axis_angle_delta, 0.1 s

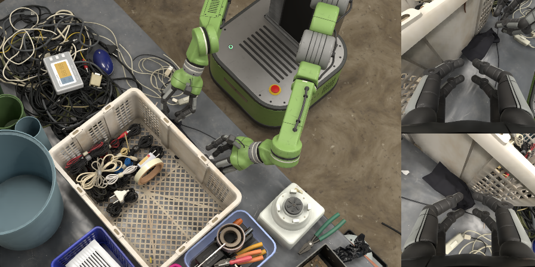R 643 130 63, 65 18 -74, 56 -77 31, 16, tips 18 -16 146, 18 16 147, -18 16 147, -18 -16 146. L 642 305 57, 45 -65 -62, -84 -53 -6, 14, tips 18 15 147, 18 -15 146, -18 -15 147, -18 15 147. Camera 1145 805 1795, -28 -30 -91, -75 66 1

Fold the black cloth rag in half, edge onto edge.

right position: 0.3 1.1 -1.1; rotation: -0.36 0.00 -0.93 5.0; gripper: 1.6; thumb: 0.0 0.0 0.0; index: 0.0 0.0 0.0; middle: 0.0 0.0 0.0; ring: 0.0 0.0 0.0
left position: 0.0 0.0 0.0; thumb: 0.0 0.1 0.0; index: 0.0 -0.1 0.0; middle: 0.0 0.0 0.0; ring: 0.0 -0.1 0.0
